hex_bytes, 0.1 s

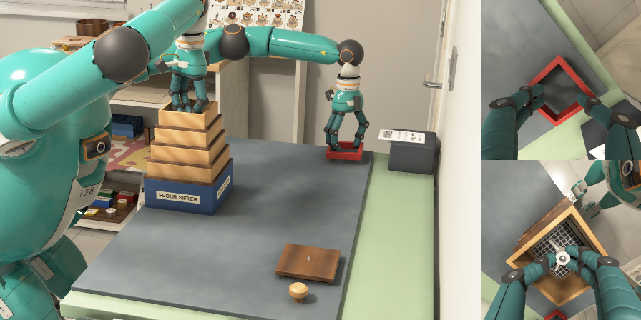R -103 477 1429, -2 100 1, -63 -2 77, 11, tips 0 -14 145, 12 15 146, -12 14 146. L 285 641 1688, 3 100 -6, 86 0 51, 49, tips 0 33 145, 12 -33 148, -12 -34 148. Base. Camera 688, 0 38 93, 100 -1 0

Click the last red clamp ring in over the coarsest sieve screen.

7FE8037E2800800800E138007E880280081F80380081E8047E875C75C8008008005F78007098028008257F78008247F5800800800
